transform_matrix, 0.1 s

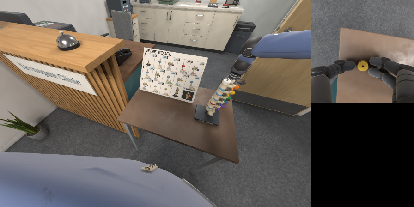R 806 -179 6, 0 0 -100, -98 -18 0, 34, tips 0 -29 158, 15 27 160, -15 27 160. Base. Camera 125 28 576, 57 27 -78, 43 -90 -1
matrix: 0.177 -0.984 -0.002 0.806 -0.984 -0.177 0.000 -0.179 0.000 0.002 -1.000 0.006; gripper: 0.034; thumb: 0.000 -0.029 0.158; index: 0.015 0.027 0.160; middle: -0.015 0.027 0.160
base: 0.000 0.000 0.000

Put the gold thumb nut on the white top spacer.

matrix: 0.177 -0.984 -0.002 0.806 -0.984 -0.177 0.000 -0.180 0.000 0.002 -1.000 0.005; middle: -0.015 0.027 0.161
